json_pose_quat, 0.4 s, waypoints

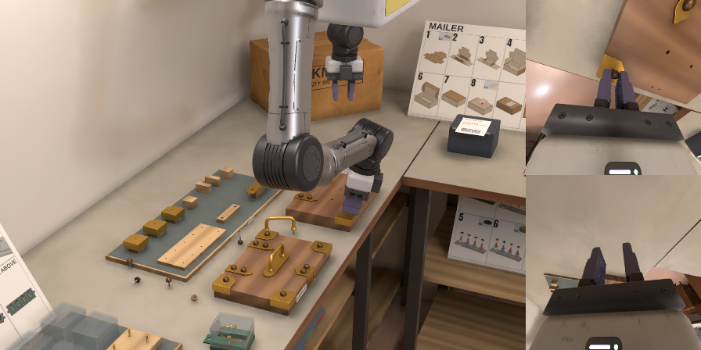R 197 -400 948, 0 0 -100, -86 -50 0, 30. L -7 38 856, 22 -2 -98, 30 -95 9, 11. Base. Camera -539 1464 1648, 42 -80 -43, -89 -46 -1
{"right": {"position": [0.197, -0.400, 0.948], "rotation": [0.001, -0.867, 0.498, 0.001], "gripper": 0.030}, "left": {"position": [-0.007, 0.038, 0.856], "rotation": [0.028, 0.982, 0.154, 0.107], "gripper": 0.011}, "base": [0.000, 0.000, 0.000]}

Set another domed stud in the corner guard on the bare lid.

{"right": {"position": [0.197, -0.400, 0.947], "rotation": [0.001, -0.868, 0.497, 0.001]}, "left": {"position": [-0.007, 0.038, 0.851], "gripper": 0.007}, "base": [0.000, 0.000, -0.001]}
